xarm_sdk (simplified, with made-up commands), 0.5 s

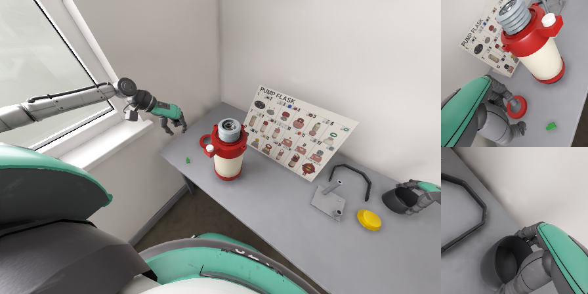R 518 -583 751, 1 -1 -100, 100 -7 1, 94, tips 15 -7 124, 21 104 125, 4 100 125, -12 101 121, -28 102 103. L 435 333 922, 0 0 -100, -56 83 0, 17, tips 15 -25 124, 16 -69 125, 6 -44 74, -10 -40 66, -22 -39 60. Base. Head 19 48. Camera 105 26 1345, 58 22 -79, 32 -95 -2
right.set_servo_cartesian([518.1, -582.9, 750.9, 179.5, 0.6, 86.1])
right.set_gripper_position(835)
right.move_thumb(14.9, -7.1, 124.3)
right.move_index(21.2, 104.0, 124.8)
right.move_middle(3.9, 100.3, 125.4)
right.move_ring(-12.2, 101.1, 121.2)
right.move_little(-27.7, 102.1, 103.4)
left.set_servo_cartesian([435.4, 332.9, 922.0, 179.8, -0.2, -146.1])
left.set_gripper_position(150)
left.move_thumb(14.7, -24.6, 124.1)
left.move_index(15.5, -69.1, 125.3)
left.move_middle(6.4, -44.0, 73.6)
left.move_ring(-10.1, -40.0, 65.9)
left.move_little(-21.7, -38.7, 59.6)
base.move(0.0, 0.0, 0.0)
head.move(18.9, 48.1)

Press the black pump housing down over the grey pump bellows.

right.set_servo_cartesian([518.0, -582.9, 750.8, 179.5, 0.6, 86.1])
right.set_gripper_position(540)
right.move_thumb(15.9, 21.4, 126.8)
right.move_index(20.1, 89.9, 127.8)
right.move_middle(3.8, 92.2, 125.3)
right.move_ring(-12.2, 95.1, 121.2)
right.move_little(-27.8, 96.6, 106.2)
left.set_servo_cartesian([435.5, 333.1, 921.9, 179.8, -0.2, -146.1])
left.set_gripper_position(152)
left.move_thumb(14.5, -24.4, 124.1)
left.move_index(15.4, -68.9, 125.3)
left.move_middle(6.3, -44.1, 73.0)
left.move_ring(-10.2, -40.0, 65.7)
left.move_little(-21.4, -38.7, 59.6)
